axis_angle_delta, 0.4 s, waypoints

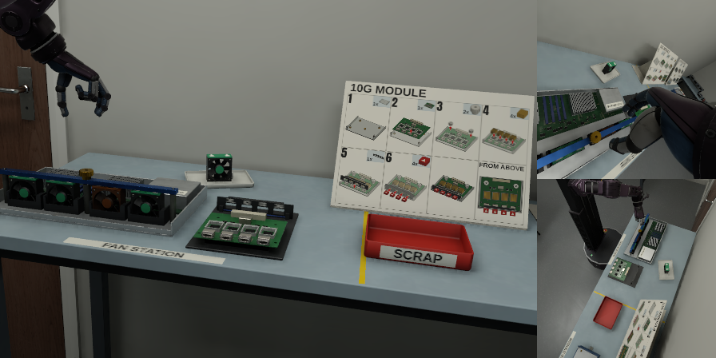R 482 -105 216, 0 0 -100, 58 -82 0, 48, tips 13 9 105, 20 70 105, 5 70 105, -8 34 56, -18 33 50. Base. Camera -511 -631 447, 94 15 -31, 17 -98 5

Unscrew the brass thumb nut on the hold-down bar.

position: 0.0 0.0 -8.3; gripper: 4.8; thumb: 0.0 0.1 0.0; index: 0.0 -0.1 0.0; middle: 0.0 -0.1 0.0; ring: 0.0 0.0 0.1; little: 0.0 0.0 0.0
base: 0.0 0.0 0.0
